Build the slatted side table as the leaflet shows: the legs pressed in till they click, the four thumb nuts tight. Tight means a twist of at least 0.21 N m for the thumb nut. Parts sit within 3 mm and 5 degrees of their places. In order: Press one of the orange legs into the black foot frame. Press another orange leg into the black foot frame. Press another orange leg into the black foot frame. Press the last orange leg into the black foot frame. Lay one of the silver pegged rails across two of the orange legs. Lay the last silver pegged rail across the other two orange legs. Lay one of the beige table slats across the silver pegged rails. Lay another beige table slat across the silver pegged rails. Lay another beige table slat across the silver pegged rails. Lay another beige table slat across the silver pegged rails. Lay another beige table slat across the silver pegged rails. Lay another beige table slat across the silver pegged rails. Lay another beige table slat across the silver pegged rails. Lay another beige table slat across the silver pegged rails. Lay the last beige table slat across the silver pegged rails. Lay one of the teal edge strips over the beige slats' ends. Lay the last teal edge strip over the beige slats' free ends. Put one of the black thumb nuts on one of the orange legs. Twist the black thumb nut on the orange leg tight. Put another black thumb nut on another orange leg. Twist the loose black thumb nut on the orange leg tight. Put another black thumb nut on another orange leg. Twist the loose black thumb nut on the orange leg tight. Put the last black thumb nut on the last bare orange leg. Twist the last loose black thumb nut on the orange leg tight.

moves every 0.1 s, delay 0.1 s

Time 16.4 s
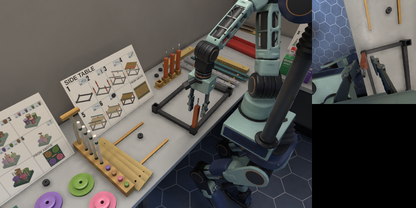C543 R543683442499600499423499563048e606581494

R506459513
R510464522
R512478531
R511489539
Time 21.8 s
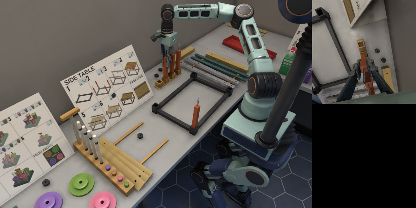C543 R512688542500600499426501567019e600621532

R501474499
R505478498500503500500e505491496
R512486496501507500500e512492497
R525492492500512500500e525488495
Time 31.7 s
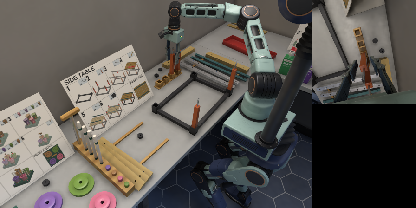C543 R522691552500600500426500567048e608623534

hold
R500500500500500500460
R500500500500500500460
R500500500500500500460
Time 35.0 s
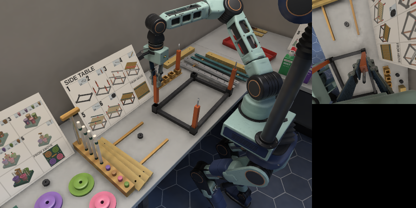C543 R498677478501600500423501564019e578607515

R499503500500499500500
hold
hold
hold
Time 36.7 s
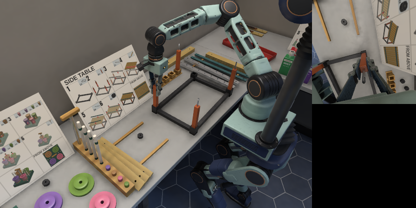C543 R498689478501600500423501563019e576611518

hold
R499500500
hold
hold
hold
R500500500
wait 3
R500500500500500500521
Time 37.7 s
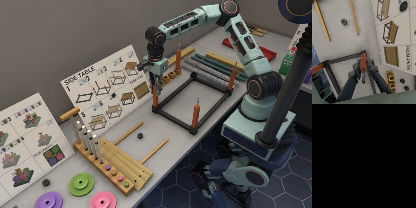C543 R498689478501600500423501563019e576611518

hold
hold
hold
hold
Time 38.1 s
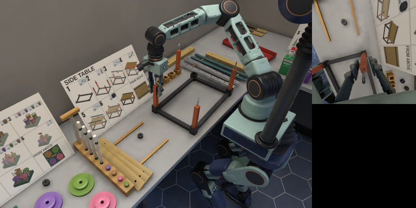C543 R498689478501600500423501563040e576611518

hold
R500499500500500500508
R500494500
R500485501
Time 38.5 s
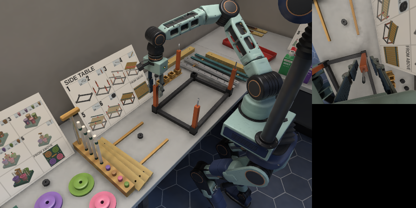C543 R498689478501600500423501563048e576611518

R500471501
R500460501e505488493
R500453501e505487491
R502454504e506487491
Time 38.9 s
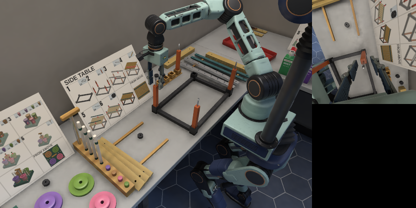C543 R498672479500600500423500563048e579605514

R505459513e510489494
R509467524500501500500e514493500
R514479536e520497507
R518489543e524501511
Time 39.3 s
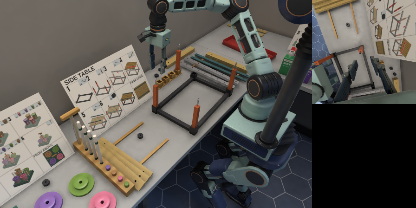C543 R501658486500600499423500564048e583602513

R519496547500501499500e525505513
R519499548e524506513
R520500549501501500500e523507513
R520500548501501500500
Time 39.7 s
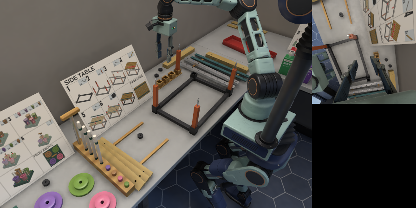C543 R509656506500600499424501565048e594603519

R519500547
R519501548500501499500
R519501547e516502503
R519501547501501500500e514498500
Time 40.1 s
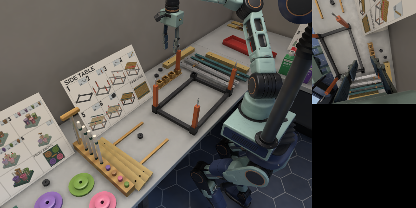C543 R518656527500600499424501566048e603606523

R519500547e512501502
R519500547501501500500e509506506
R519501546e506502502
R518502543501501500500e503499500
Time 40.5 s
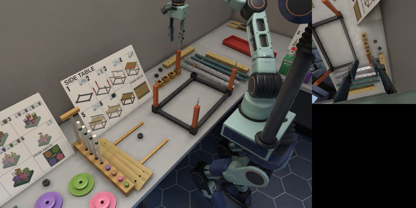C543 R526656548500600499425501566048e608608525

R514507535501501500500e502502502
R510514525e503506505
R505515513
R502512505
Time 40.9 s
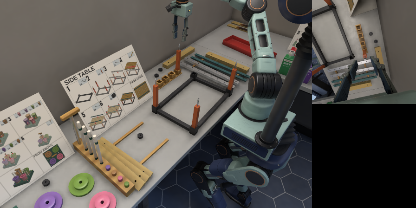C543 R531661562500600499426501567048e610609526

R500508501
R500506500
R500503500500501500500
hold
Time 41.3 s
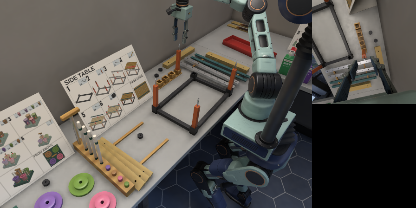C543 R532664562500600500426500567048e611610527

hold
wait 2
R500507500
R500516500
R500525501
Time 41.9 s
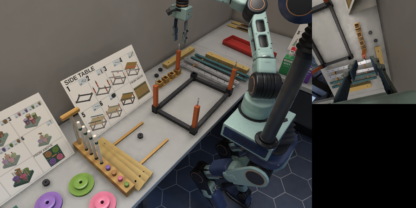C543 R531665562500600500426500568048e611611527

R499530501e505512508
R499532500e505514509
R500532500e505512507
R500528500e504510505
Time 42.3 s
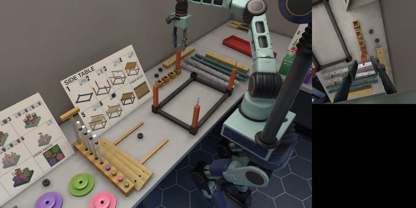C543 R531677563500600499426501568048e613615530

R500525499e504510505
R500519499
R500512500
R500508500
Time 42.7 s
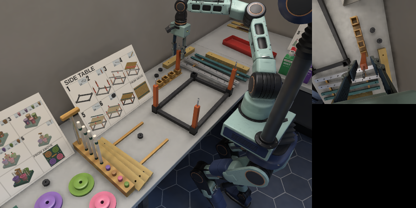C543 R531688562500600500426500568048e614619532

R500506500
hold
hold
R500500500500500500460
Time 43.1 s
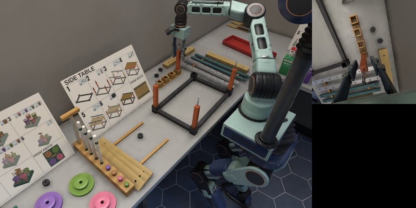C543 R531691562500600500426500568048e614620532

R500500500500500500460
R500500500500500500460
R500499500500500500460
hold
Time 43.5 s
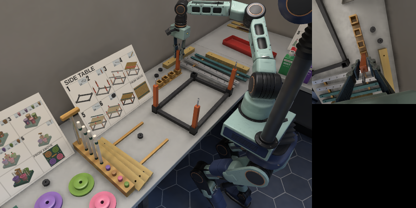C543 R531691563500600500427500568021e614620532

hold
hold
hold
R500492500
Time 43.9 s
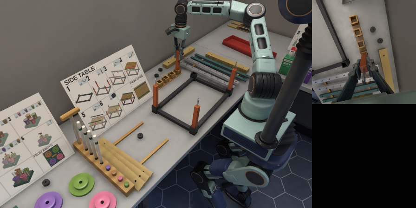C543 R531691563500600500427500568019e614620532

R500484500
R500476500
R501474500
R503479498500499500500e501494497
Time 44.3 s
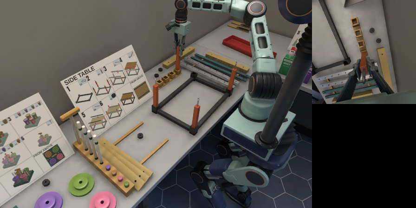C543 R531683563500600500426500568019e614617531

R507485496
R516490491500499500500
R525492484500498500500
R534494479
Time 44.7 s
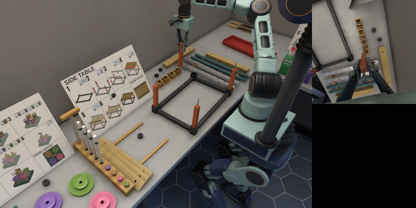C543 R538676558500600500425500566019e621612527

R536496477499498499500e538492487
R533499479499498499500e533496489
R525501483499498499500
R517503489
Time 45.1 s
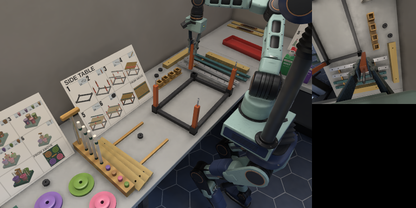C543 R552676550500600500423500564019e636609522

R510504494499499500500
R505504497
R503503498
R501502499
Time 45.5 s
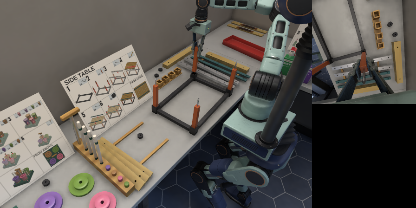C543 R555677548500600500423500563019e639609521

R500501500
hold
hold
hold
R500506500
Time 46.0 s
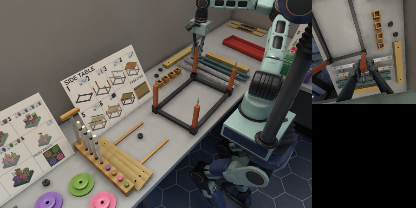C543 R555678548500600500423500563019e639609521

R500512500
R500517500
R500518500
R500516500e501508505
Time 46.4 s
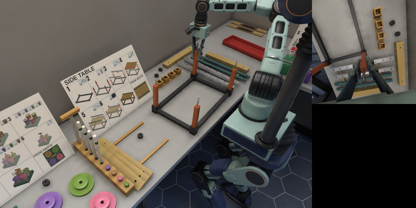C543 R555683548500600500423500563019e639610522

R500512500
R500510499
R500508499
R500506500
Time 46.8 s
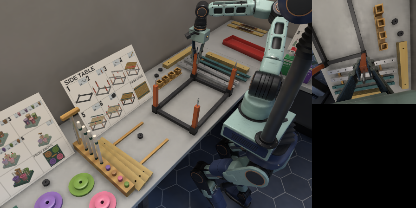C543 R555689548500600500423500563019e640613523

R500505500
hold
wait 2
R500500500500500500500
hold
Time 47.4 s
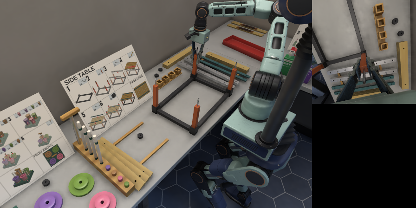C543 R555689548500600500423500563019e640613523

hold
hold
R500500500500500500521
hold
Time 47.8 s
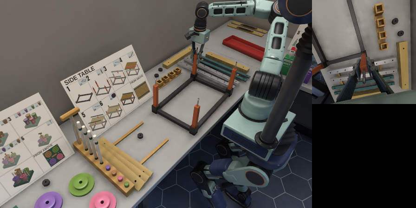C543 R555689548500600500423500563019e640613523

hold
hold
hold
hold
R500498500500500500504
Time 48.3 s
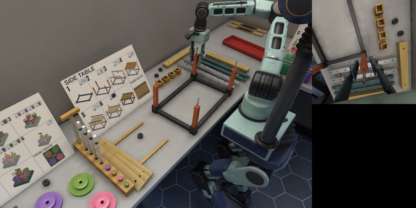C543 R555689548500600500423500563040e640613523

R500492500
R500481500
R500467500
R501459500499502500500e497487492
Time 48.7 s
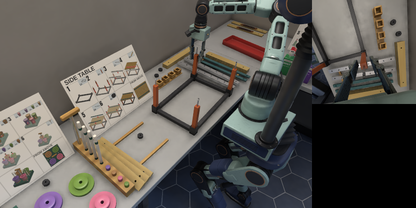C543 R555683548500600500423500563044e640611522

R503459501499507500500e497486491
R505466502500513499500e497485488
R508476503500521499500e499485487
R510486505500528500500e502485486
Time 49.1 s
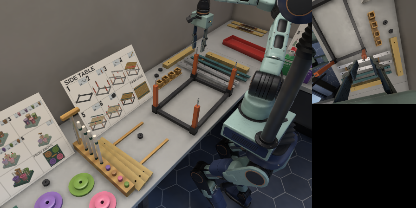C543 R556667548500600500432500574044e639605517

R513494506500534500500e504485484
R514498505500537500500e504486484
R514500505500538500500
R514501506500538500500
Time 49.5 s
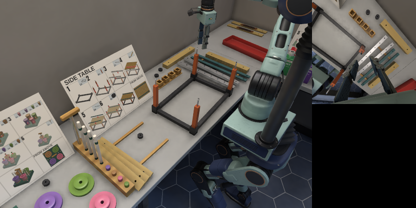C543 R562664551500600500479500598044e640598511

R514501506500537500500
R514502506500536500500e499489485
R514507506500537500500e499491487
R513514505500534500500e499492489
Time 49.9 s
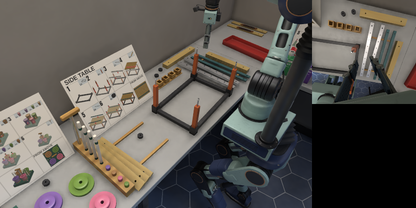C543 R569666554500600500541500591044e640591502

R510522504500528500500e499495494
R507530503500519500500
R504540501500510500500
R501547500e502510513
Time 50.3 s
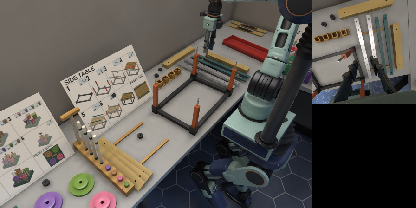C543 R572676555500600500566500575044e640590501

R500551500e502514518
R500548500e501514518
R500542500e500513515
R500533500e499511512
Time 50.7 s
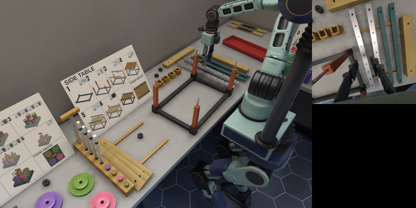C543 R572698555500600500567500574044e640596508

R500524499e499508508
R500515500e500505505
R500509500
R500505500
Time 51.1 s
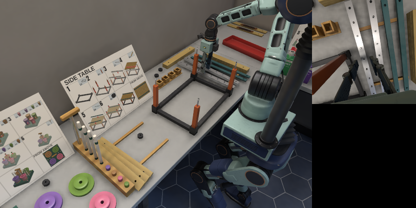C543 R572707555500600500567500574044e640600512

hold
hold
hold
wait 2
R500506500
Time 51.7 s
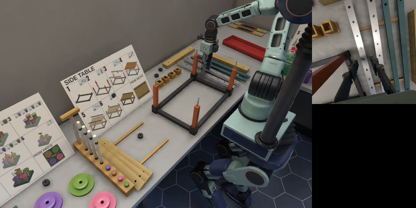C543 R572708555500600500567500574044e640600513

R500512500
R499515500
R500513500
R500509500
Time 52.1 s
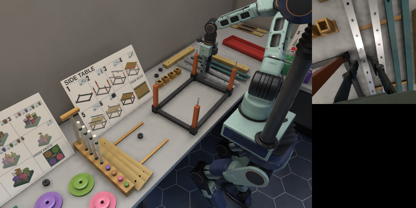C543 R572713555500600500567500574044e639602514

R500505500
R500503500
hold
R500500500
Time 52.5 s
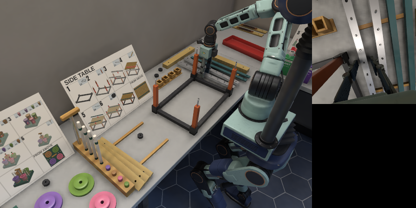C543 R572715555500600500567500574044e639603515

R500500500500500500460
R500500500500500500460
R500500500500500500460
R500500500500500500467
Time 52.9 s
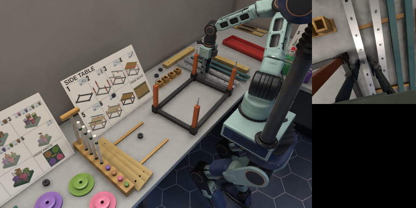C543 R572715555500600500567500574024e639603515

hold
hold
hold
hold
R500490500
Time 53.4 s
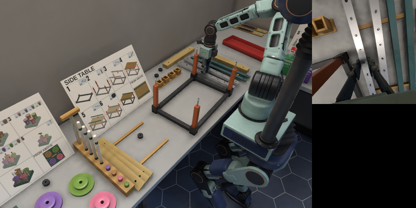C543 R572715555500600500567500574023e639603515

R500479500e504493492
R500465500e505489487
R501456500e504485483
R500450500e502483480
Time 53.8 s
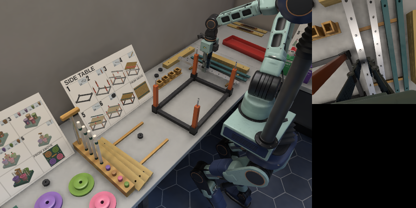C543 R572704555500600500567500574023e640600512

R500448500e500484481
R500446501e499485481
R500445501e497486483
R499449500500501500500e496488485
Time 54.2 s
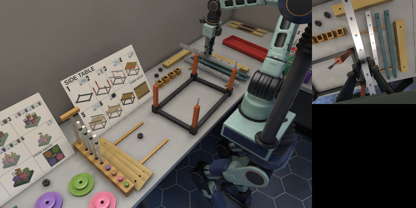C543 R572681555500600500567500574023e641592503

R497452498500503499500e493489487
R489459490499511499500
R480466482499519500500
R471476473500527500500
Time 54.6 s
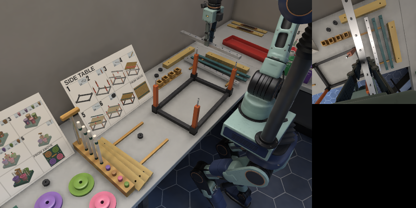C543 R569661552500600500575500566023e637587496

R464484467500533500500
R461491465500536500500e469483476
R460495465500537500500e471487478
R460498464500538500500e471489479
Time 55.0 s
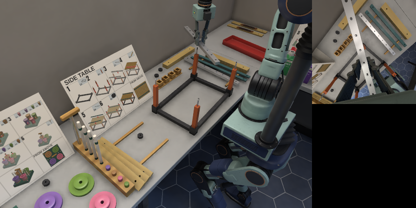C543 R554655538500600500598500522023e624578485

R459499463500538501500e473492481
R461499464500538501500e477495486
R463500466500536501500e480498493
R467504471500531501500e484500499
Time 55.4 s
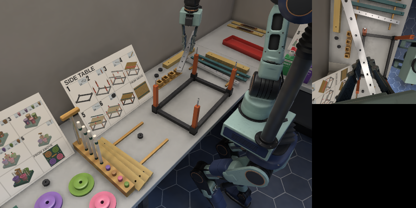C543 R534654520500600500591500458023e610574477

R474509478500524501500
R485512487500514501500
R493513494500507500500
R498509498
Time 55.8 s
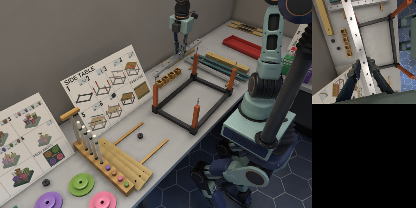C543 R527659513500600500578500437023e606575478

R499505499
R500502500
hold
hold
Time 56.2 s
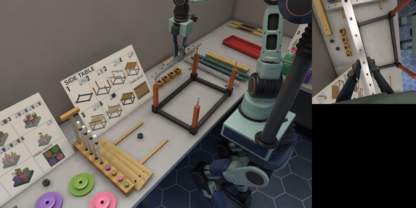C543 R526661513500600500578500437023e606575479

hold
R500500500
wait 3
R500500500
R500502500
R500504500
R501504500
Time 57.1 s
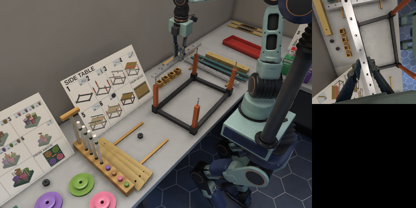C543 R526661513500600500578500437023e606575479

R501504500
R500504500
R499504500501500500500
R500503500
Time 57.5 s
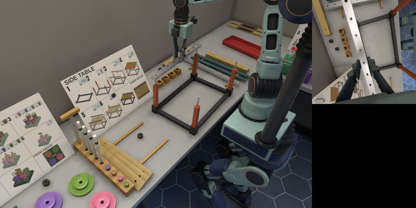C543 R526664513500600500578500437023e606576480

R500503500
R500504501
R499504500500500499500
R500504500
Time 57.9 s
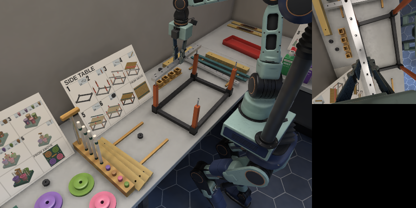C543 R526665513500600501578501437023e606576480

R500503500501500500500
R501502500
R501501500
R500501500499500500500
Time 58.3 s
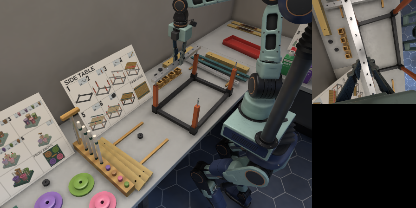C543 R526667513500600502578501437023e605576480

R500501500
R500502500499500501500
hold
hold
